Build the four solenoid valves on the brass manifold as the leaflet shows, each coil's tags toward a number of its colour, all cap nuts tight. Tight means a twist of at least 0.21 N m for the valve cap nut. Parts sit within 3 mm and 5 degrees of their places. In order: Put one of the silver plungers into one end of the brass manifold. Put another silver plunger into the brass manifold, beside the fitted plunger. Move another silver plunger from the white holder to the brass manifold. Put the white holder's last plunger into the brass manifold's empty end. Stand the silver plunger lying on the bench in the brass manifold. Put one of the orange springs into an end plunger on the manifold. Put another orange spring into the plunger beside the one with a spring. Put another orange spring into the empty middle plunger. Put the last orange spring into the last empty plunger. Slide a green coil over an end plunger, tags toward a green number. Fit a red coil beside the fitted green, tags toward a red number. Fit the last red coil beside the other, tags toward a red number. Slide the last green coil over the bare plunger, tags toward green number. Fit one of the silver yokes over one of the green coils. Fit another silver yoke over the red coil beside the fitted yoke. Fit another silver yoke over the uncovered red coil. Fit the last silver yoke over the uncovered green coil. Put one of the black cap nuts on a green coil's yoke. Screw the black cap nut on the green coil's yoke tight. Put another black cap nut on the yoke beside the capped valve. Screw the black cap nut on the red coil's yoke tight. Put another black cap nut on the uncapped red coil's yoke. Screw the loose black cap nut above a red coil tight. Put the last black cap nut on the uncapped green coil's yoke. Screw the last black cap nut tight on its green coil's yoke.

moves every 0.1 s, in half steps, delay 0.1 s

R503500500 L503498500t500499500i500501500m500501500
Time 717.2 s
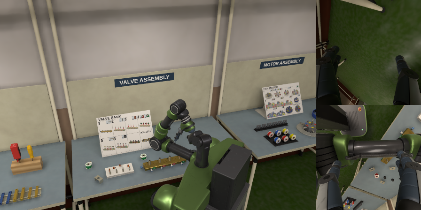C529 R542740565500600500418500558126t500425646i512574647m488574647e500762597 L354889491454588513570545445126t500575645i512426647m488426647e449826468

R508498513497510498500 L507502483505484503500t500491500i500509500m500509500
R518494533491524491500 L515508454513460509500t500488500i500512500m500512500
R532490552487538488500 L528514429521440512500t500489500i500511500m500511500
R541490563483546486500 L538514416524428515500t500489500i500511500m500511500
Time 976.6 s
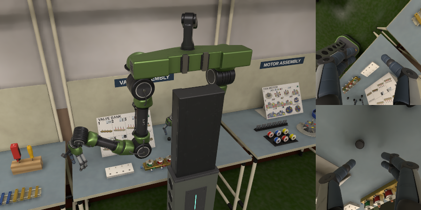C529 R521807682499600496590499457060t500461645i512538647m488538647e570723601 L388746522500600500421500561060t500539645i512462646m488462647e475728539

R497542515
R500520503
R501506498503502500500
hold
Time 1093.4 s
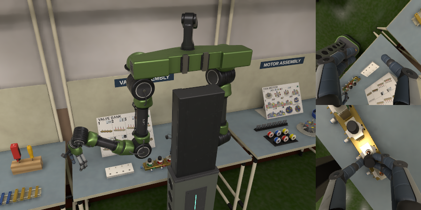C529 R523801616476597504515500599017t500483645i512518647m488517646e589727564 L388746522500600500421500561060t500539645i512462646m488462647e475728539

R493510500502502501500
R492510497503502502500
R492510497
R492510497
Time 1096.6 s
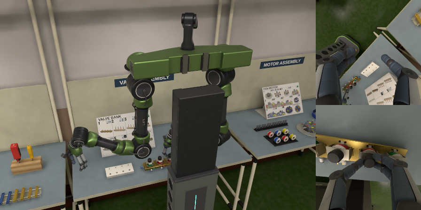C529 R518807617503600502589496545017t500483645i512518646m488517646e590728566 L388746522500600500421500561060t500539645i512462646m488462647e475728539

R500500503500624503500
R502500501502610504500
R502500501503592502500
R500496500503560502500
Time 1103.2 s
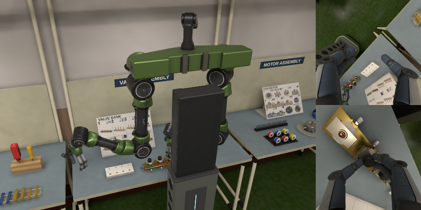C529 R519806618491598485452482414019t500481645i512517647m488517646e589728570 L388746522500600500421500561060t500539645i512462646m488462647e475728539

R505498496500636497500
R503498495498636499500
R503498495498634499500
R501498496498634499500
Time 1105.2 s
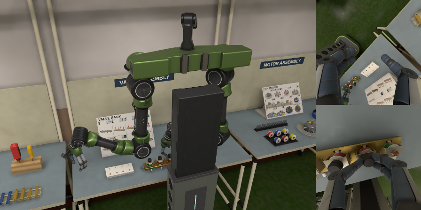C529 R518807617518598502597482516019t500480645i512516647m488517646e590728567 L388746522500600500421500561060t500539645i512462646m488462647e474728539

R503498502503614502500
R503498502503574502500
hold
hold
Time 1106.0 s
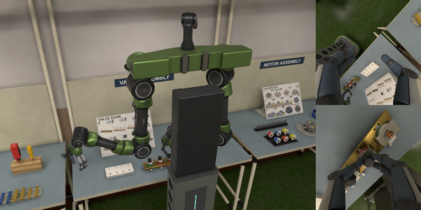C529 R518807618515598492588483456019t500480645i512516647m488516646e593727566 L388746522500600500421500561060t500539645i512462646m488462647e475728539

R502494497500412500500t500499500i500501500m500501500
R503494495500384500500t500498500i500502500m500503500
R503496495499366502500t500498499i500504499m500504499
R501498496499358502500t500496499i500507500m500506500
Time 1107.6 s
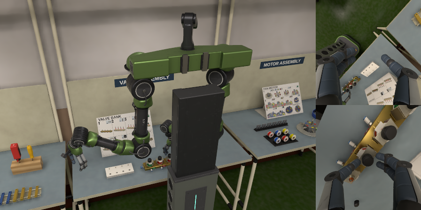C529 R519806617483598507409482537035t500473645i512525647m488526647e582728573 L388746522500600500421500561060t500539645i512462646m488462647e475728539

R502498501501356498500
R502500501503356500500
R500500503503356500500
R502500501500354500500
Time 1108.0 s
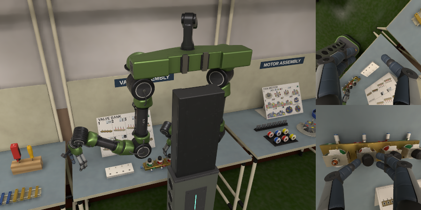C529 R519806618484598491414482453035t500473645i512525647m488526647e584728572 L388746522500600500421500561060t500539645i512462646m488462647e475728539

R499498502500354500500
R499498502502356501500
R499498502502356501500
R498500499500358503500
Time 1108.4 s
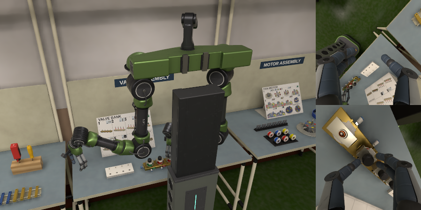C529 R518806618498598482483482403035t500473645i512525647m488526647e589728570 L388746522500600500421500561060t500539645i512462646m488462647e475728539

R498502499500362503500
R498504499502368504500
R500504500502400504500
R500502500502442504500
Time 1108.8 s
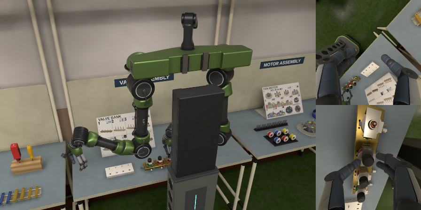C529 R518806618512598486565482426035t500473645i512525647m488526647e593727566 L388746522500600500421500561060t500539645i512462646m488462647e475728539

hold
hold
hold
Ri500499500m500499500
Rt500505500i500495500m500495500
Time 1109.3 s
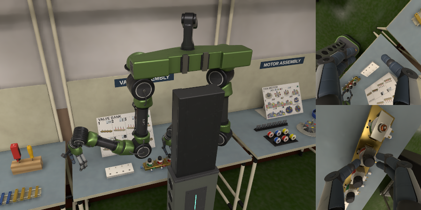C529 R518807618512599488572483433035t500473645i512525647m488526647e593727566 L388746522500600500421500561060t500539645i512462646m488462647e475728539

hold
Ri500495500m500495500
Rt500504500i500494500m500495500
Rt500504500i500495500m500495500
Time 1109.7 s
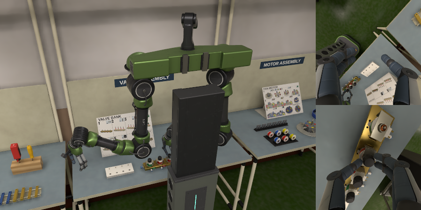C529 R518807618512599488572483433025t500478645i512520647m488521647e593727566 L388746522500600500421500561060t500539645i512462646m488462647e475728539

Rt500504500i500494500m500495500
Rt500499500i500500499m500498500
Rt500505498i500495498m500496498
Rt500510496i500491497m500493497
Rt500514495i500489496m500491496
R502498501500514500500m500491497
R503498500500534500500
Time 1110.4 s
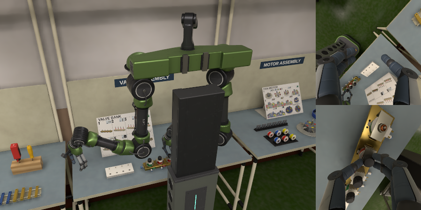C529 R518807618512599488572483433019t500480645i512517647m488517646e593727566 L388746522500600500421500561060t500539645i512462646m488462647e475728539

R503498500500566500500t500512496
R506498499501598498500
R506498499501622498500
R507498497501632498500
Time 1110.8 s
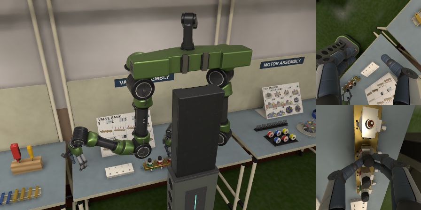C529 R518807618505598483528482406019t500480645i512517646m488516646e592727567 L388746522500600500421500561060t500539645i512462646m488462647e475728539

R507498497501636498500
R508500496501636498500
R506498495501636498500
R506498495498636499500
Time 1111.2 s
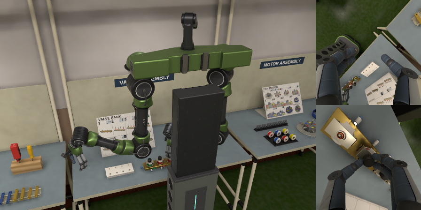C529 R519807618490598486449483416019t500480645i512517646m488516646e588728570 L388746522500600500421500561060t500539645i512462646m488462647e475728539

R505498493498636499500
R505498493498636499500
R503498492498636499500
R502498494498636499500
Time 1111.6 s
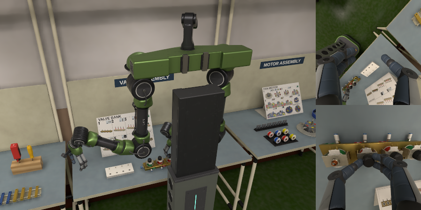C529 R519807618483598496406482471019t500480645i512517646m488516646e585728572 L388746522500600500421500561060t500539645i512462646m488462647e475728539

R502498494498636499500
R499498494497634500500
R499498494497634500500
R499498494497634500500
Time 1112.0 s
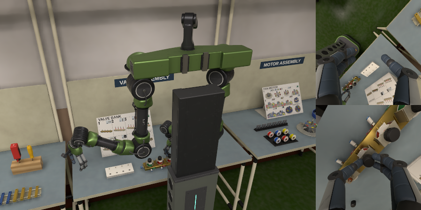C529 R519807617485598510415482550019t500480645i512516646m488516646e582728574 L388746522500600500421500561060t500539645i512462646m488462647e475728539

R498498496497636500500
R498498496499636502500
R498498499499636502500
R498498499500636500500
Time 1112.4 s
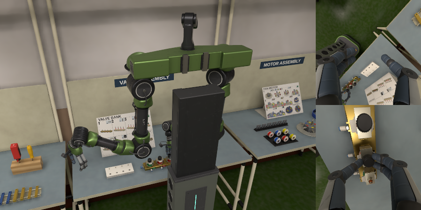C529 R519807617497598517480482596019t500480645i512517646m488517646e583728573 L388746522500600500421500561060t500539645i512462646m488462647e475728539

R498498499500634500500
R499498502500634500500
R499498502500634503500
R500498503500636503500
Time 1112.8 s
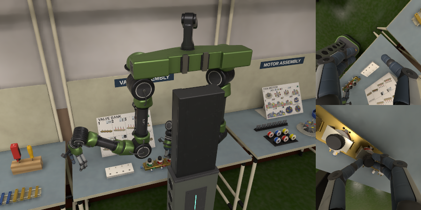C529 R518807617511598514558482580019t500480645i512516646m488517646e586728570 L388746522500600500421500561060t500539645i512462646m488462647e475728539

R500498503502636501500
R502498501502634501500
R502498501502632501500
R503498502502628501500
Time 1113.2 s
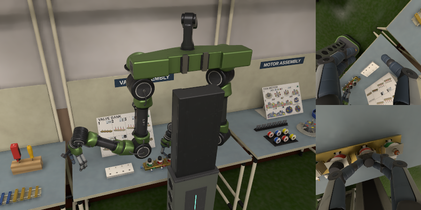C529 R518807617518598501598482511019t500480645i512517646m488517646e590728567 L388746522500600500421500561060t500539645i512462646m488462647e475728538

R504498501502606501500
R503498500502564501500
hold
hold
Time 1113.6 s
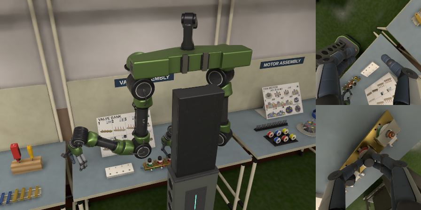C529 R518807618515599492588483456019t500480645i512517646m488517646e593727565 L388746522500600500421500561060t500539645i512462646m488462647e475728539

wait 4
R504496498
hold
hold
R502496497500476500500t500510496i500493498m500493497
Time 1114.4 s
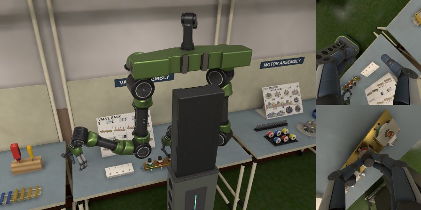C529 R518807618515599492588483456019t500480645i512516646m488516646e593727565 L388746522500600500421500561060t500539645i512462646m488462647e475728539

R502494494500448500500t500504499i500497499m500497499
R502494494501414498500t500499500i500501500m500501500
R502492494500388500500t500498500i500502500m500503500
R502494497500370500500t500497500i500503500m500504500
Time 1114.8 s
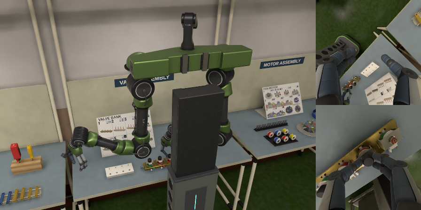C529 R518806617518598498598482488022t500478645i512518647m488517646e593727565 L388746522500600500421500561060t500539645i512462646m488462647e475728539

R502498497499362502500t500497500i500504500m500505500
R501498496499358502500t500495500i500506500m500507500
R502498497497356500500t500497500i500505500
R502498497498354499500t500499500i500504500
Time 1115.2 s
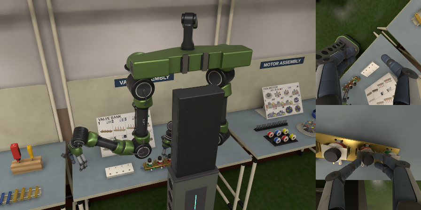C529 R518806617513598512574482565032t500474645i512523647m488523646e590728567 L388746522500600500421500561060t500539645i512462646m488462647e475728539

R504500498498354499500
R506500499498356499500
R507500500498356499500
R504500501498356499500
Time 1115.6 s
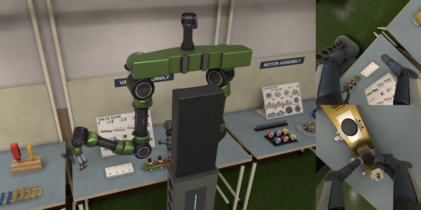C529 R519806617499598518495482598035t500473645i512526647m488525646e585728571 L388746522500600500421500561060t500539645i512462646m488462647e475728539

R504500501498356499500
R504498501500356500500
R504498501500356500500
R504498501501356498500
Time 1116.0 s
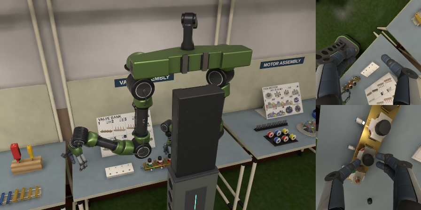C529 R519806617485598510421482558035t500473645i512526647m488525646e582728573 L388746522500600500421500561060t500539645i512462646m488462647e475728539

R504500501501356498500
R503500502501356498500
R502498501501356498500
R502498501501356498500
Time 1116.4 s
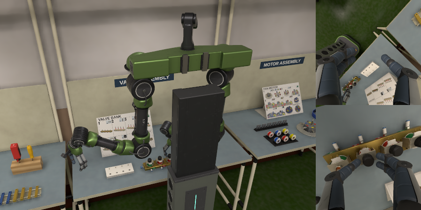C529 R519806617483598495405482475035t500473645i512526647m488525646e584728572 L388746522500600500421500561060t500539645i512462646m488462647e475728539

R502498501501354498500
R500500503500354500500
R499500502502356501500
R498500499502356501500
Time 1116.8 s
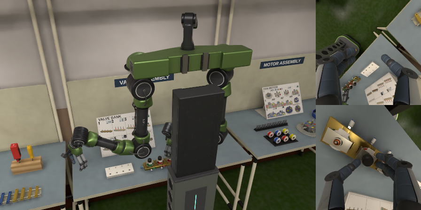C529 R519806618495598482470482406035t500473645i512526647m488525646e589728569 L388746522500600500421500561060t500539645i512462646m488462647e475728539

R498498499500356503500
R498500499500362503500
R498504499500368503500
R498506499502396504500
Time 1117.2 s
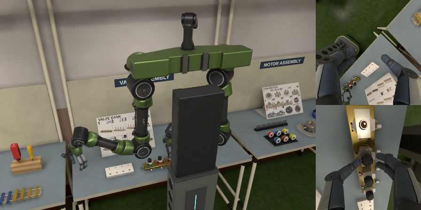C529 R519806617510598484551481416035t500473645i512526647m488525646e593727567 L388746522500600500421500561060t500539645i512462646m488462647e475728539

R499502502502438504500
hold
hold
hold
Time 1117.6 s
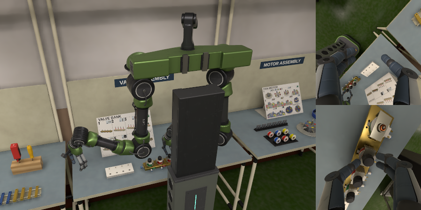C529 R518806618512599488572483433035t500473645i512526647m488525646e593727566 L388746522500600500421500561060t500539645i512462646m488462647e475728539

hold
hold
hold
R501502498
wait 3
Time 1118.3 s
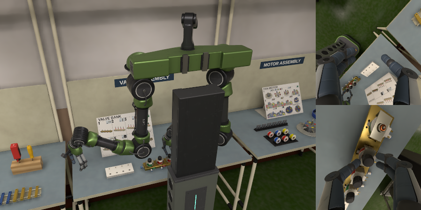C529 R518807618512599488572483433035t500473645i512526647m488525646e593727566 L388746522500600500421500561060t500539645i512462646m488462647e475728539

Rt500504500i500495500m500497500
Rt500505500m500496500
Rt500505500i500495500m500496500
Rt500505500i500495500m500496500
Rt500500501i500495500m500496500
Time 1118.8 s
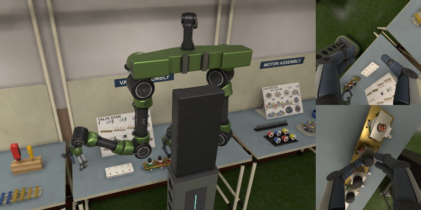C529 R518807618512599488572483433026t500478646i512521647m488522646e593727566 L388746522500600500421500561060t500539645i512462646m488462647e475728539

Rt500499500i500495500m500496500
R503500500500504500500i500499500m500496501
R503500500500520500500m500496500
R503498502500544500500m500495500
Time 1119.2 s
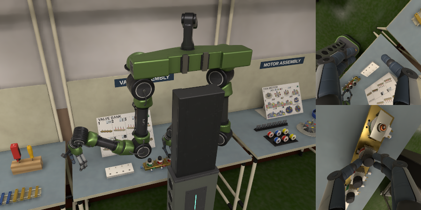C529 R518807618512599488572483432023t500477646i512518647m488518646e593727566 L388746522500600500421500561060t500539645i512462646m488462647e475728539

R503498502500580500500t500501499i500498499m500499499
R503498502500608500500t500506498i500495498m500496498
R503498502501626498500t500509498i500493498m500494498
R503498502501634498500t500509497m500493498
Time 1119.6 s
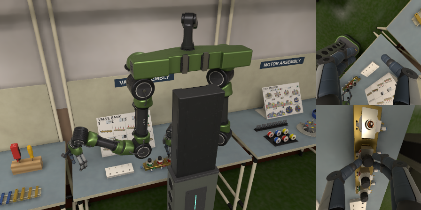C529 R519807618506598483538482409022t500477645i512517646m488516646e593727567 L388746522500600500421500561060t500539645i512462646m488462647e475728539

R504498501501636498500t500509497i500493498m500492497
R504498501501636498500t500510497m500491497
R504498498501636498500t500511496i500491497m500489496
R504498498501636498500
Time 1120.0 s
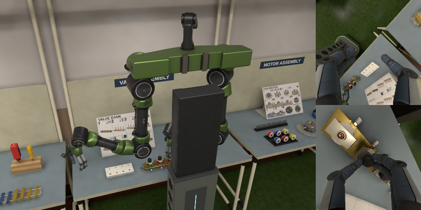C529 R519807618493598484459482410019t500479645i512516646m488516647e589728570 L388746522500600500421500561060t500539645i512462646m488462647e475728539

R504498498500634500500t500511496
R504500498500634500500
R502498497498634499500
R502498497498636499500
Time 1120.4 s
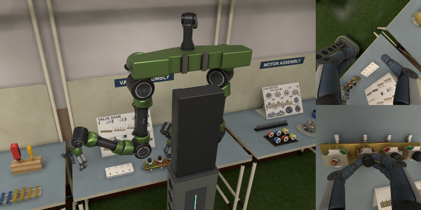C529 R519807617483598495406482469019t500480645i512515646m488516646e584728572 L388746522500600500421500561060t500539645i512462646m488462647e475728539

R502500497498636499500
R502500497497636500500
R501500496499636502500
R500500497499636502500
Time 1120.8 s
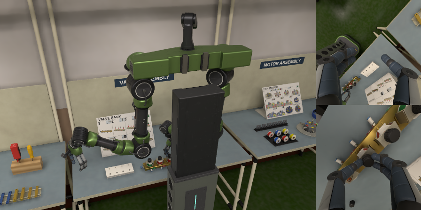C529 R519807617485598509414483548019t500480645i512515646m488516646e582728574 L388746522500600500421500561060t500539645i512462646m488462647e475728539

R500500497499636502500
R500500497499636502500
R498500499499636502500
R498500499498636503500
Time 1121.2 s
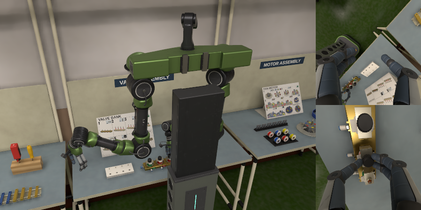C529 R518807617497598518478482596019t500480645i512515646m488516646e583728573 L388746522500600500421500561060t500539645i512462646m488462647e475728539

R498500499499636504500
R500500500500636503500
R499500502500636503500
R499500502500636503500
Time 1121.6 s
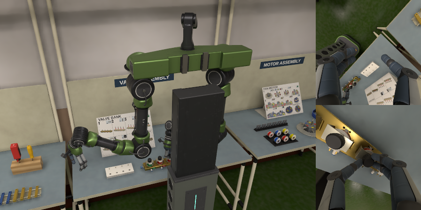C529 R518807617513598513563482575019t500479645i512515646m488516646e587728569 L388746522500600500421500561060t500539645i512462646m488462647e475728539

R499500502502636504500
R499500502503636502500
R500498503503632502500
R500498503503626502500
